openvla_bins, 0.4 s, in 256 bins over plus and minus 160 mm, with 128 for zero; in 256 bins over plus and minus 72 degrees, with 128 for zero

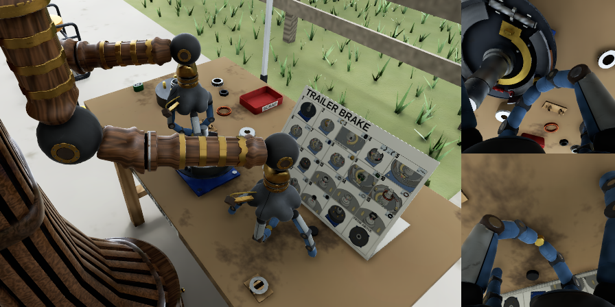R 105 207 934, 0 75 66, 56 -55 62, 12, tips 0 -15 163, 121 0 175, 1 16 162, -123 0 173. L -121 -65 1104, -1 75 66, -96 18 -21, 0, tips 0 10 163, 146 0 158, 0 -9 164, -146 0 157. Base. Camera 797, 0 -75 -66

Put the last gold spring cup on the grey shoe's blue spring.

128 103 106 128 128 128 0 128 128 128 133 128 125 128 128 128 124 128 126 128 128 128 128 128 128 0 128 118 120 122 128 132 128 143 114 135 128 133 128 128 128
